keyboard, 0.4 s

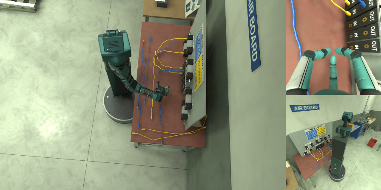R 290 2064 716, 66 62 43, 73 -39 -55, 15, tips 0 -16 152, 14 8 152, -14 8 152. Base. Camera 2122, 3 95 30, 100 -3 0

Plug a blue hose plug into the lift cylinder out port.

> a14 f7 w56 i1 q16 l1
